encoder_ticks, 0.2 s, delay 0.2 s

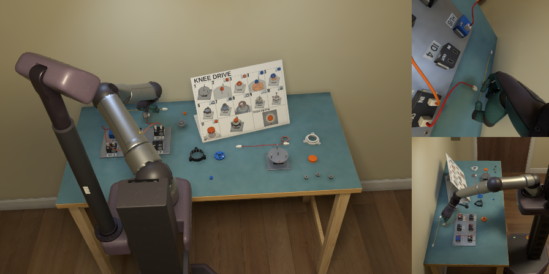R joints -31 71 -44 75 -80 -43 46, 705 105 58, 34 -30 -89, 37 92 -17, 13, tips 18 27 106, 18 67 107, 6 44 74, -10 40 66, -22 39 59. Torso joints 793. Base. Camera -791 -227 1429, 69 4 -72, -1 -100 -7
1691,2859,1548,2905,1132,1562,2573,13,18,27,106,18,67,107,6,44,74,-10,40,66,-22,39,59,793,0,0,2048

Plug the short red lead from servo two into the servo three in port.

1698,2891,1579,2888,1283,1570,2249,13,18,27,106,18,66,107,6,44,74,-10,40,66,-21,39,59,793,0,0,2048
